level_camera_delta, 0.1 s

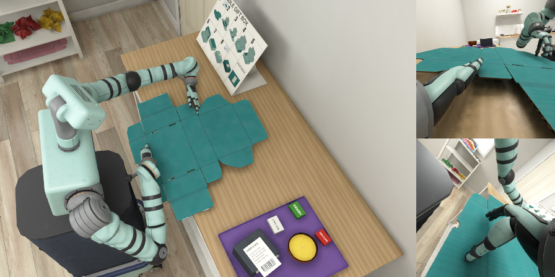R -245 1354 753, -4 97 25, -15 -26 95, 81, tips 13 -11 103, 18 89 104, 3 89 105. L -92 1368 1030, -43 71 -56, -66 17 73, 25, tips 47 -87 63, 22 -120 81, 4 -129 86. Base. Camera 2202, 1 84 54, 100 -1 0

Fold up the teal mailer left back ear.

R505476496499500499495t500507501i500493501m500493500 L505501494500499499499t500500499i500500500m500501500 B500500500
